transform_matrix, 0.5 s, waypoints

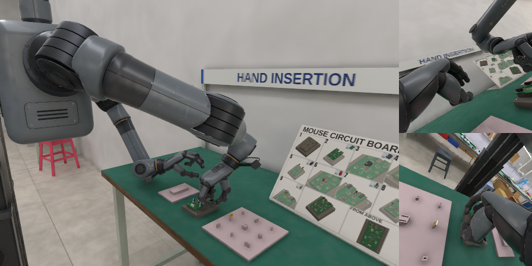R 455 -165 41, -7 0 -100, -97 24 7, 8, tips 17 29 108, 25 64 109, 6 44 75, -13 40 66. L 521 15 87, 70 -54 -47, -45 17 -87, 26, tips 17 -26 124, 25 -68 125, 6 -68 124, -13 -41 66. Base. Camera -1 -754 460, 55 80 -24, 82 -57 0
right matrix: -0.241 -0.968 -0.068 0.455 -0.970 0.241 0.000 -0.165 0.017 0.066 -0.998 0.041; gripper: 0.008; thumb: 0.017 0.029 0.108; index: 0.025 0.064 0.109; middle: 0.006 0.044 0.075; ring: -0.013 0.040 0.066
left matrix: -0.550 -0.454 0.701 0.521 -0.826 0.174 -0.536 0.015 0.122 -0.874 -0.471 0.087; gripper: 0.026; thumb: 0.017 -0.026 0.124; index: 0.025 -0.068 0.125; middle: 0.006 -0.068 0.124; ring: -0.013 -0.041 0.066
base: 0.000 0.000 0.000

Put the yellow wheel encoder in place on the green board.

right matrix: -0.243 -0.967 -0.080 0.476 -0.970 0.244 -0.008 -0.225 0.028 0.076 -0.997 0.027; gripper: 0.009
left matrix: -0.550 -0.454 0.701 0.521 -0.826 0.173 -0.536 0.015 0.122 -0.874 -0.471 0.086; middle: 0.006 -0.068 0.125
